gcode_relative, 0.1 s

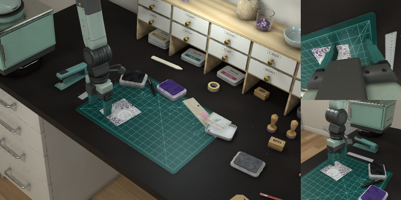R 438 28 16, 1 0 -100, -99 12 -1, 75. Camera 1435 -907 1180, -49 60 -64, 75 66 4

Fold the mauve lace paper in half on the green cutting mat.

G91 G1 X0.4 Y-0.2 Z4.1 A0.0 B0.0 C0.0 S75.8
